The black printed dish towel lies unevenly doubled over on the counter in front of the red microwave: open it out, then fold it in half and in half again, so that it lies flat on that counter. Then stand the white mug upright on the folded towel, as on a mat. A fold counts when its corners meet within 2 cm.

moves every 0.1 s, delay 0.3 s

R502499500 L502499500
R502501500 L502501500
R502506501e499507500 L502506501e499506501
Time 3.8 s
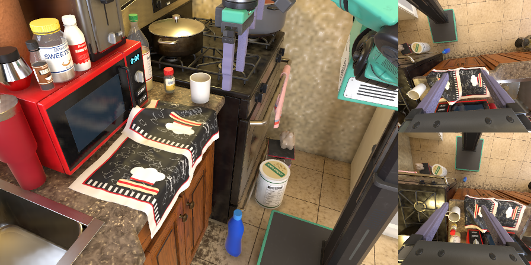C539 R542567470500600500461500408080e598520514 L518570389500600500461500408080e570526338

R501513501e500515500 L501512501e500513501
R501519501e500520500 L501518500e500519501
R501523501e499522501 L501523500e500522500
R502526500e499523502 L502526500e499523499
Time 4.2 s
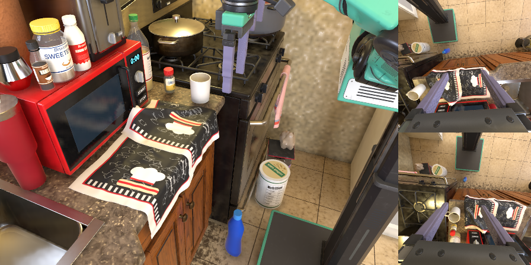C539 R542570470500600500461500408080e598523514 L518573389500600500461500408080e570530338

R502523500e499522501 L502523500e499522499
R502518500e500520500 L502518501e499519501
R502518501e500520499 L502518501e500518501
R502519501e500521499 L502519500e500519501
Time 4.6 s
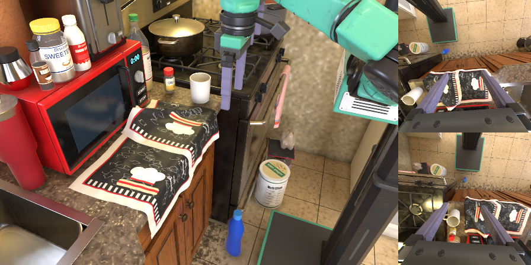C539 R542580470500600500461500408080e598530514 L518582389500600500461500408080e570537338

R501521501e499522500 L501521500e499521500
R501521500e499521500 L501520501e499520500
R501519500e499520500 L501519501e500519501
R501518500e500520500 L502519500e500519501
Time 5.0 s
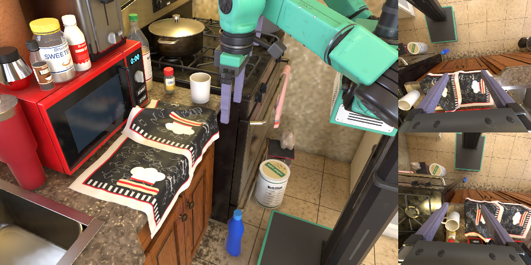C539 R542588470500600500461500408080e598539514 L518591389500600500461500408080e570546338

R502518501e500520500 L502518500e500519501
R502519501e500520500 L502518500e500519501
R502518500e500520499 L502517500e500519501
R501514500e500519498 L501513501e500517502
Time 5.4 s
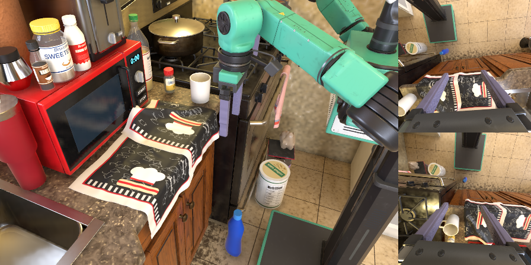C539 R542598470500600500461500408080e598550514 L518601389500600500461500408080e570557338

R501507500e500512498 L501507501e500510502
hold
hold
R502500501
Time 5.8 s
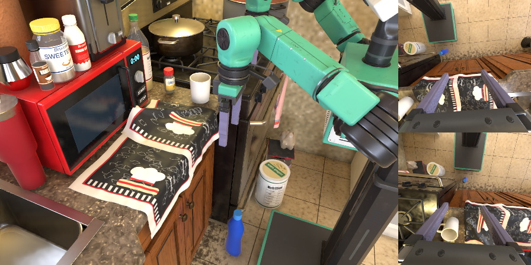C539 R542604470500600500461500408080e598556514 L518607389500600500461500408080e570563338

hold
hold
L501500500
L498500500501499502500
L492500500502499505500
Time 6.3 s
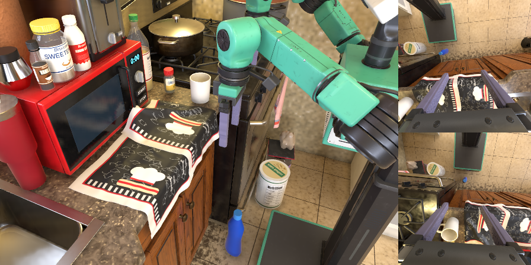C539 R542604470500600500461500408080e598557513 L518607389500600500461500408080e570564339

L486499500503498508500e502501498
L479499501504497511500e503501498
L472497501505496514500e502504497
L465495501506496517500e502507495
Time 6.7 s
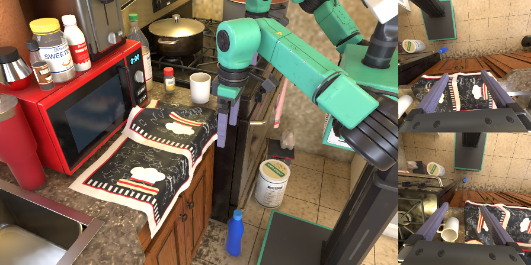C539 R542604470500600500461500408080e598557513 L516607389497600502462500408080e570565338

L460492501507497521500e503508494
L456487501507498524500e504510493
L454481502508499526500e504512492
L454474505509501529500e503514492
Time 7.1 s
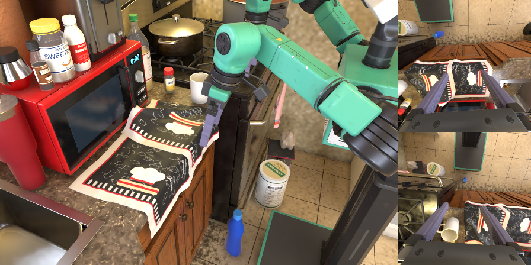C539 R542604470500600500461500408080e598557513 L504606390478597508467501406080e571566336

L456467510508504532500e502516492
L461460515508508534500e502517492
L469454522508511535500e501518493
L481450531506515536500e499519494
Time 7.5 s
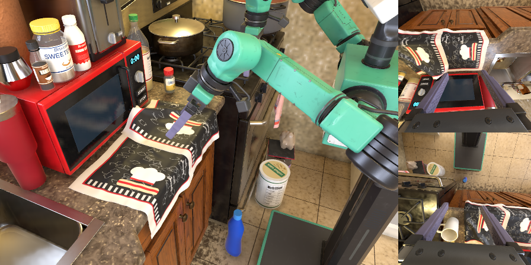C539 R542604470500600500461500408080e598557513 L484599390444581519468500405080e573571333

L494449538504519537500e499518495
L507451544502522536500
L520457546498524535500
L529466543493524535500
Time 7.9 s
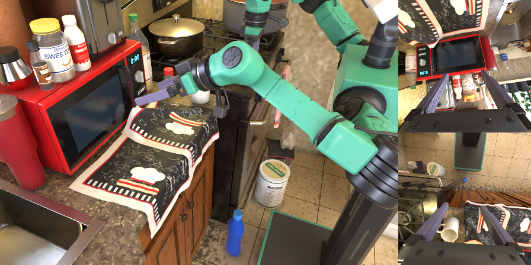C539 R542604470500600500461500408080e598557513 L470581399418542538455491411080e573578330

L533476538488522535500
L535485534484519534500
L536493529481517534500
L536500527479516534500e493511501
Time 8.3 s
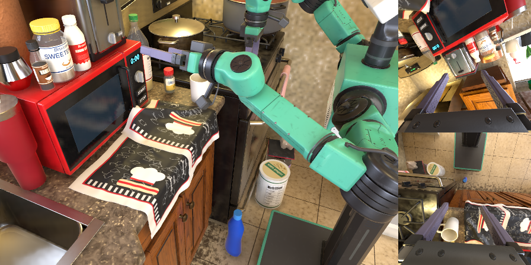C539 R542604470500600500461500408080e598557513 L476563417424502565440461430080e572585329

L537507526477515534500e491512502
L537517526475515532500e490510503
L536522525473515531500e489508503
L533531522471514530500e488507504
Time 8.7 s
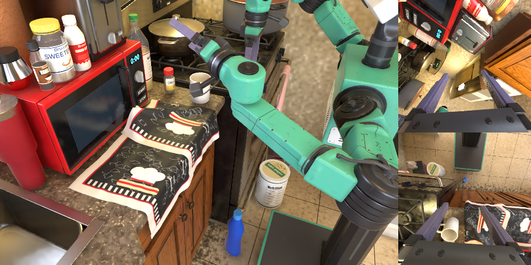C539 R542604470500600500461500408080e598557513 L491559430446489583457419461080e571590329

L526539517470512528500e488506504
L516545511469510526500
L505548504468507524500
L496547497468504522500
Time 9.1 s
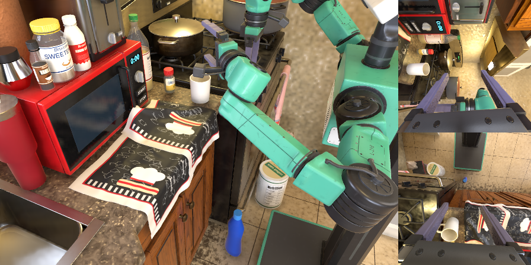C539 R542604470500600500461500408080e598557513 L506569440467503594497400503080e567593330

L488544490469501520500e488501507
L481539483470498518500e490499507
Re499499500 L476532478471496517500e492493505
L474525475473495515500e492494506
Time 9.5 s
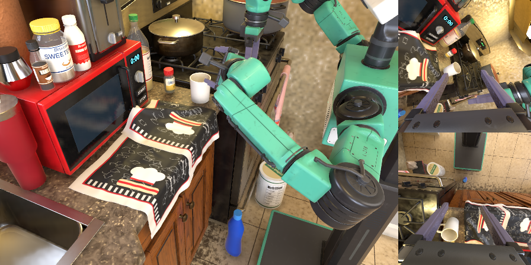C539 R542604470500600500461500408080e598557513 L508589443470535589535417544080e562595332

L470521470473493516500e492494507
L471513471477492513500e495494505
L476506473481492511500e494493505
L479501475484493510500e495494505
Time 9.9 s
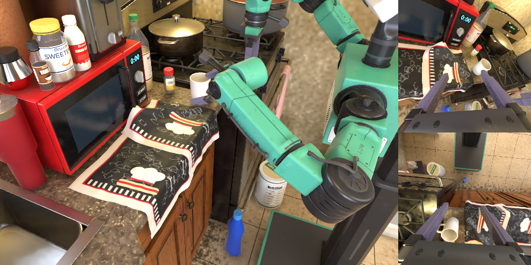C539 R542604470500600500461500408080e598557514 L499604434455558568549453573080e559593334

L483500478487494508500e497495503
L487498483490494506500
L490497487492495505500
L494497492495497503500
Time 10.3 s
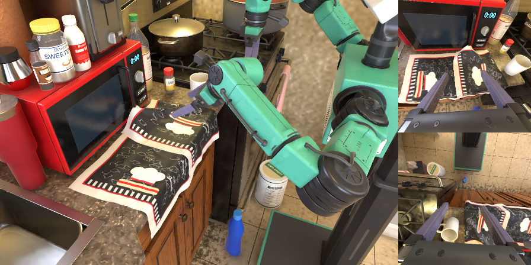C539 R542604470500600500461500408080e598557513 L487608422437565543546485588080e557591336

hold
L501498499
hold
hold
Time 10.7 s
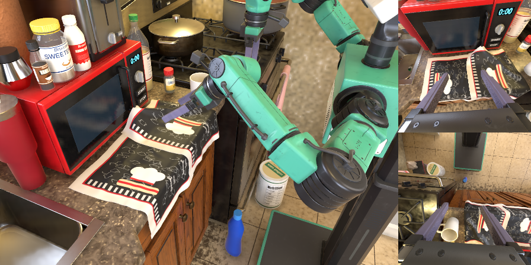C539 R542604470500600500461500408080e598557513 L481608416430564531540499591080e556590337

hold
hold
hold
L503499501
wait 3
R502502520501512505500 L495504517500500501500
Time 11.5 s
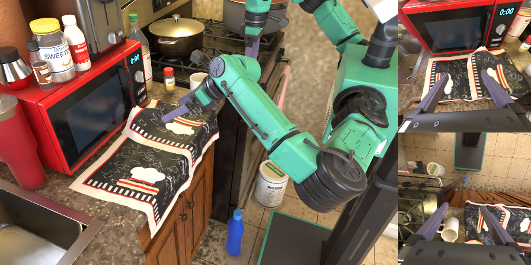C539 R542604470500600500461500408080e598557513 L481608416430564531540499592080e557590337

R502504540503524510500 L489510534500500502500
R502505549502529513500 L488512542500500503500
R502505548501529513500 L489511540500500503500
R501503541500529513500 L489511534e480492525
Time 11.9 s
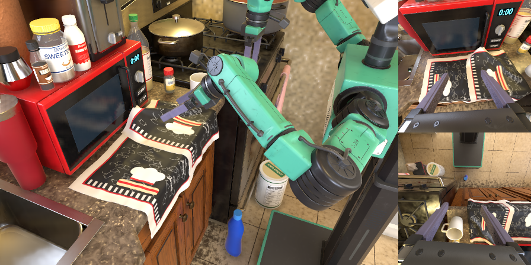C539 R542605475495600502450499413080e600557516 L480609420430564531540499592080e555589338

R500502534499530513500 L490510528501500502500e483493524
R499501527497530513500 L490509523e487496519
R498500522496530514500 L491509519501500502500
R496500518495530514500e517503506 L492509516
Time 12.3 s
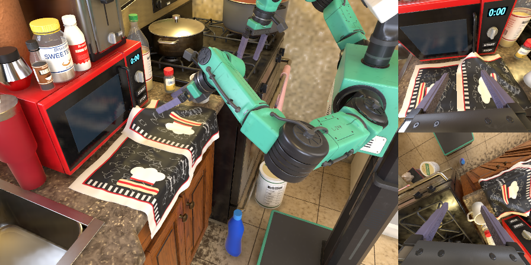C539 R542607495478597509419487443080e614560526 L474615436428562531540501592080e544585349

R496499514493529515500e516502504 L492508514501500502500
R496498512491527516500 L492507512
R496497511489526516500 L493507511501501501496
R496497511488525516500 L493506511
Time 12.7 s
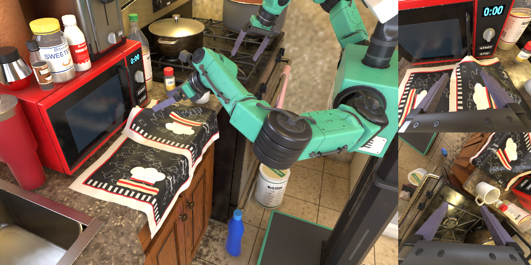C539 R540608505461591516408462491080e625563531 L469619445426560531540501592080e539584358

R496497510486524516500 L493506510500500501494
R495497509484522516500 L493507509
R496496509482520516500e513523510 L494506509501500501497
R497495508480519516500e514526510 L494505508
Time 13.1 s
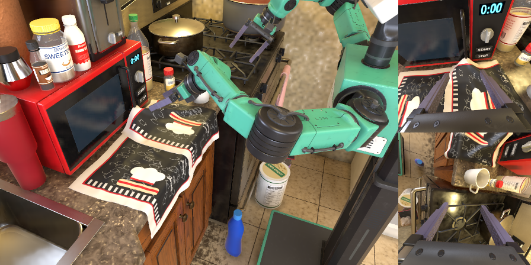C539 R538607509448584518421445528080e630566533 L466622450426559532540500592074e537585362

R497495507479518516500 L495505507500500501497
R497494506477517515500 L496505506500500501500
R497494505474515514500 L496505505501500501496
R497493504472513513500 L496504503
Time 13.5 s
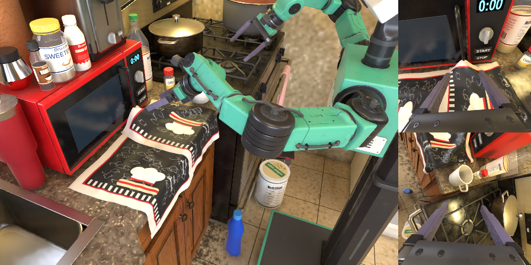C539 R536605513432572513453444568080e639578538 L463626454425558532540501592068e535586367

R498492503470512511500 L497503502500500500496
R499491502468511509500 L499503502
R499491501469509508500 L500502501
R500494500480505505500 L500501500
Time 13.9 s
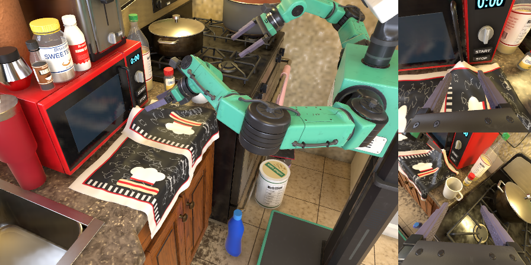C539 R534603515422562502477467591080e645585539 L461628456425557532540500592060e534587369

R501497500 L501500499
hold
hold
hold
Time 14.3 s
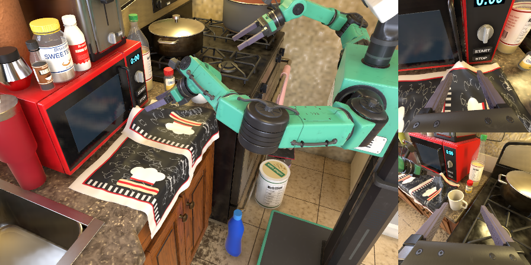C539 R534600516416553490489501599080e650593538 L461629457425558532540501592060e533587370

hold
R502499499 L501499499
R502499498 L500499498
hold
hold
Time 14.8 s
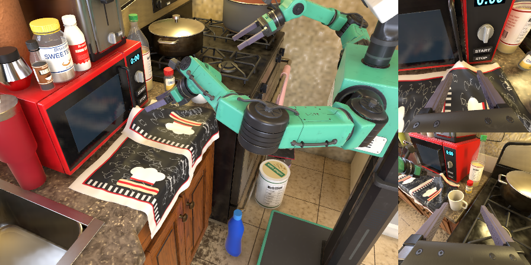C539 R534600516416553490489500599080e650593538 L460629456425558532540500592060e534587370

hold
hold
L490512502500500501500
L480525506
L478527507
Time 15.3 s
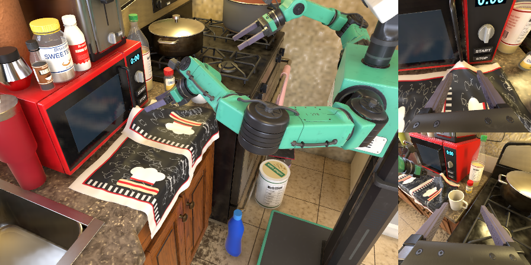C539 R534600516416553490489500599080e650593538 L460629456425558532540500592060e534587370

L482522505501499500500
L488514503
L494507501
L498502500
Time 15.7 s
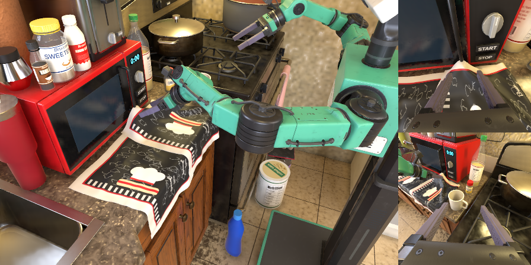C539 R534600516416553491489500599080e650593538 L453637458425557532540501592060e532591375

hold
hold
L501500500500500500490
L501500500500500500490
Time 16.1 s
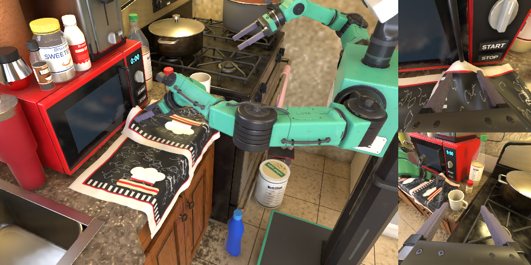C539 R534600516416553491489500599080e650593538 L449641459424557532539500592060e531593379

L501499499500500500490
L501499499500500501490
L501499499500500501490
L501499499500500500490
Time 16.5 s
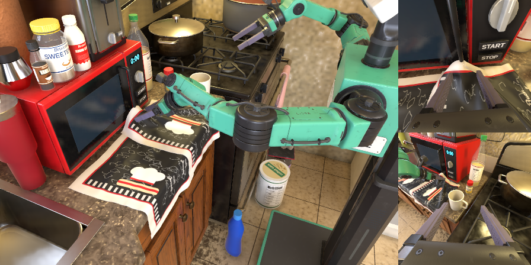C539 R534600516416553490489500599080e650593538 L449642460424557532539500592050e531594379

L501499499500500500490
L500499499500500500490
L501499499500500500490
L501499499500500500490
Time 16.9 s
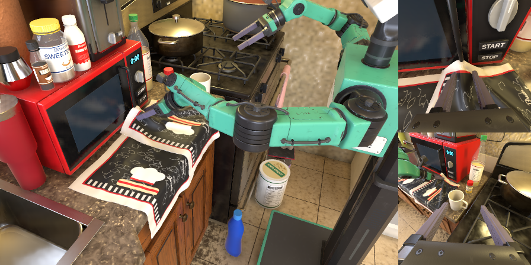C539 R534600516416553490489500599080e650593538 L449642460424557532539500592030e531594379

L501499499500500500490
L501499499500500500491
L501499499500500500495
hold
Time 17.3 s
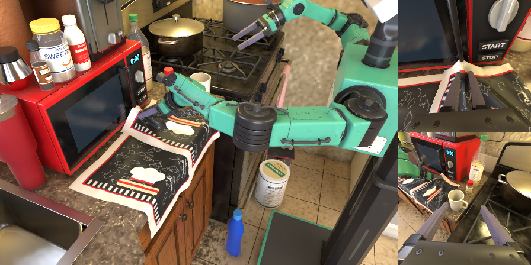C539 R534600516416553490489500599080e650593538 L449642459424557532539500592010e531594379

hold
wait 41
L502494505
L502489511
L502489513
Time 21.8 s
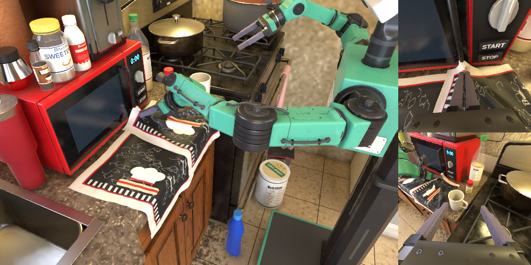C539 R534600516416553490489500599080e650593538 L449642459424557532539500592003e531593379

L503491512501500500500
L503492512
L504493513
L506493514
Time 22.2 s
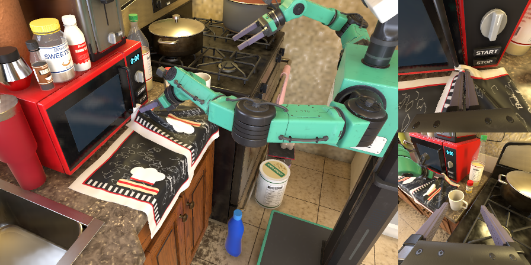C539 R534600516416553491489500599080e650593538 L449638463424557531539501592003e531593382

R503499501 L507493514
L507493514
L508493514
L509492515500502501490
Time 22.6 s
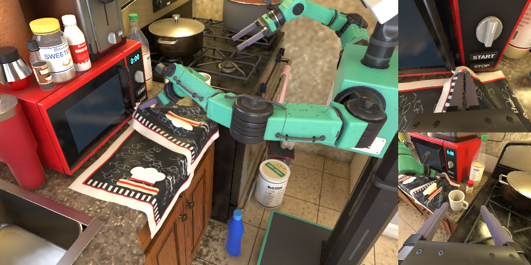C539 R534600515416553491489500599080e650593538 L449637466424557531538500593004e531592385

L510491516
L510492515501503501500
hold
R505500505 L511493516
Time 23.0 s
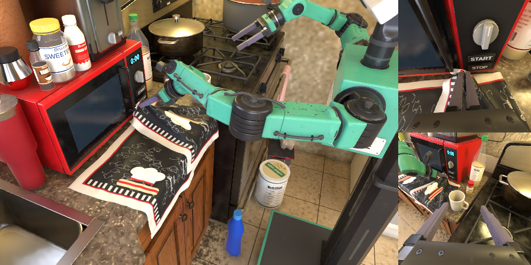C539 R533600515416553491489499599080e650593538 L449636467424558529536501593005e531592388

hold
hold
R503499503
hold
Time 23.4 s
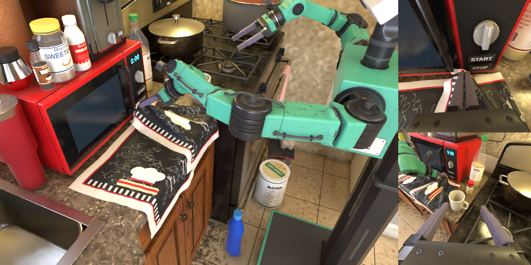C539 R533600515416553491489500599080e650593538 L449636467424558528535501594003e531592388

hold
hold
L516485524502507501500e501494503
L520477530502509502500
R505500504 L520475530502509502500
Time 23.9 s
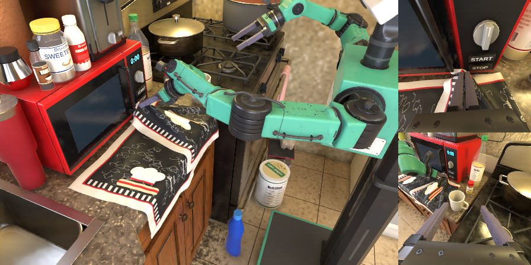C539 R533600515416553491489500599080e650593538 L449636467424558528535501594003e531592389

L516477519
L504485502
L497490494
R496499494 L496495493
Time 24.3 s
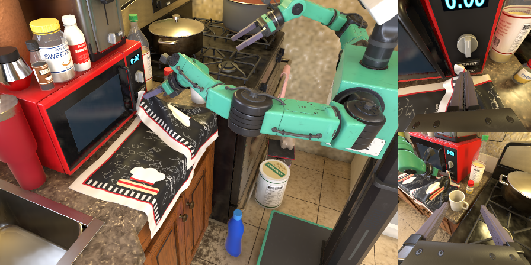C539 R534600515416553491489500599080e651593538 L453630475426557535542499591002e531589390

hold
hold
R503499502 L503498502
R503499501 L502499502
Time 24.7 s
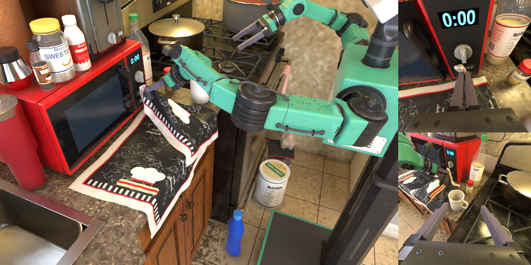C539 R533600515416553490488500599080e650593538 L453626474426557536543499590002e531587389

hold
hold
L501499498
hold
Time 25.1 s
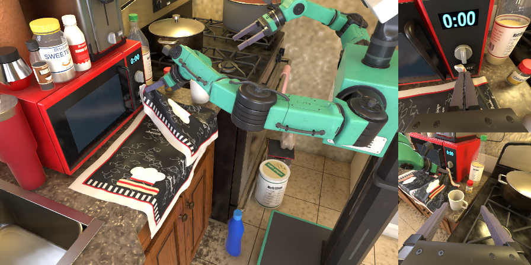C539 R534600516416553490489500599080e650593538 L454626476425556536543500590002e531587389

R501501492500499501500 L504496494500499500500
R501504481500498501500 L507493486499498500500
R500506472500497500500 L507492480499497499500
R499507466500496500500 L504492476
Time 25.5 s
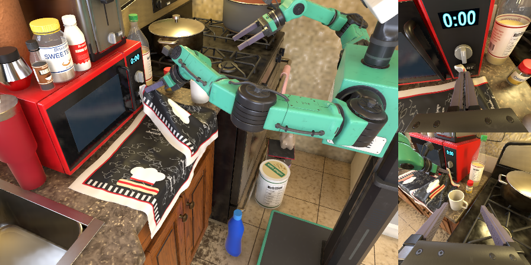C539 R534600516416553490489500599080e650593538 L454626475425556536543499590002e531587389

R498510462500495500500 L498494471
R497511460500494500500e486484501 L491496464
R496513458500494500500 L489497463500499500500
R495513457500494500500 L489497467
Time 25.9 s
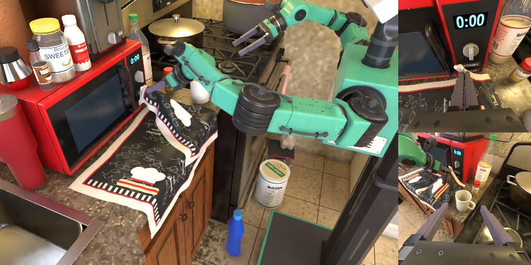C539 R534603506416552487485500599080e648591539 L456623468425557533540500592002e532585383

R495515458500494500500 L493502479
R494514461500495500500 L497510493
R494513464499495500500e471477494 L500517503
R493512468499495501496e472478491 L501522507
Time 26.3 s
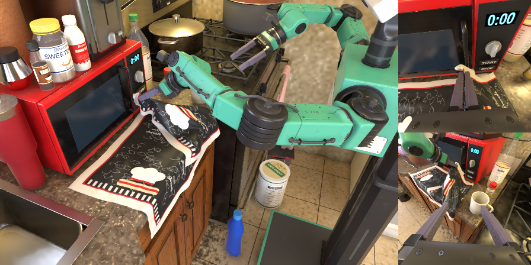C539 R531609488417553480476500597080e641584539 L452622454424557532539500592002e533586372

R494512471500496501500e472483491 L502522509
R494511474500496501485e474488492 L503520511
R495510477500496501500 L503517515
R496508480499497501485 L503517519
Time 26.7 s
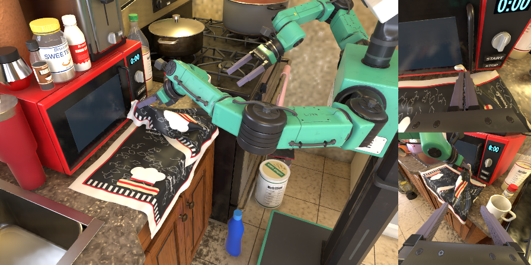C539 R527616471419552473468500595076e625572536 L451630454424557532539500592002e533590373

R496508483499497502500 L503516522
R496507485499497502500 L503515523
R498505490499498502500 L503510518
L503504508
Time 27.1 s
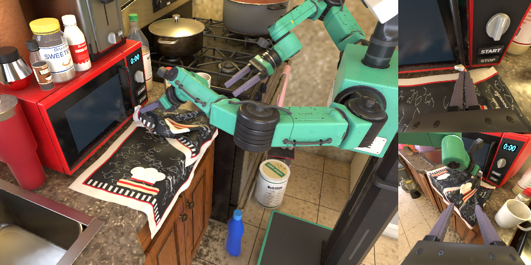C539 R525620461420551469464500593050e616570533 L451638461425557532539500592002e531592380

hold
R502499499
L501498499
hold
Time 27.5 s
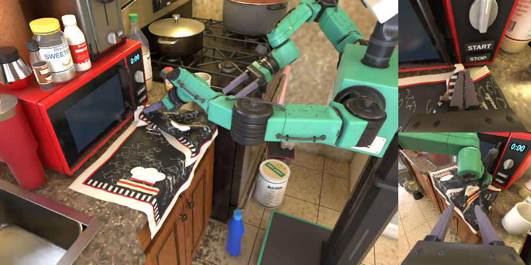C539 R523622458420549466461500592050e613571533 L452642467424557532539500592002e531594385

hold
R501500501 L500499500
hold
hold
